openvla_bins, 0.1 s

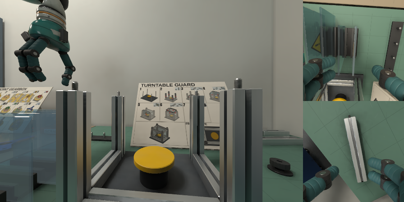R 460 41 84, 0 100 0, 58 0 82, 44, tips 0 -31 146, 12 30 147, -12 30 147. L -279 -64 286, 0 100 1, 9 -1 100, 56, tips 0 37 145, 12 -35 146, -12 -36 147. Base. Head 6 0. Camera 173, 0 -100 0

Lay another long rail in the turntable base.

140 135 125 128 120 127 89 128 128 128 128 128 128 128 128 128 128 128 128 128 128 128 113 128 128 128 128 128 128 128 128 128 128 128 128 128 128
